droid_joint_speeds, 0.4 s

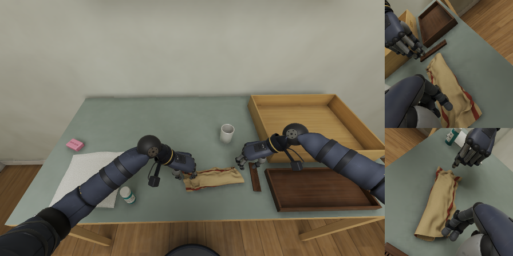R joints 39 56 -58 96 96 -61 -64, 455 -229 64, 0 0 -100, 5 100 0, 30, tips 15 24 124, 23 69 125, 6 70 125, -9 40 66, -21 39 59. L joints 26 26 -47 106 -121 73 143, 409 26 61, 0 0 -100, -6 100 0, 17, tips 15 -25 125, 16 -69 125, 7 -44 74, -10 -40 66, -21 -39 60. Torso joints 805. Base. Head 0 49. Camera 128 -1 674, 66 0 -75, 0 -100 0

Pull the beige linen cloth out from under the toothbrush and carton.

[0.11, -0.08, -0.01, 0.03, -0.04, -0.09, 0.09, 0.69, 0.000, 0.000, 0.000, 0.000, 0.000, 0.000, 0.000, 0.000, 0.000, 0.000, 0.000, 0.000, 0.000, 0.000, 0.000, 0.13, 0.02, 0.08, -0.08, 0.15, 0.09, -0.06, 0.82, 0.000, 0.000, 0.000, 0.000, 0.000, 0.000, 0.000, 0.000, 0.000, 0.000, 0.000, 0.000, 0.000, 0.000, 0.000, -0.001, 0.000, 0.000, 0.000, 0.00, 0.00]
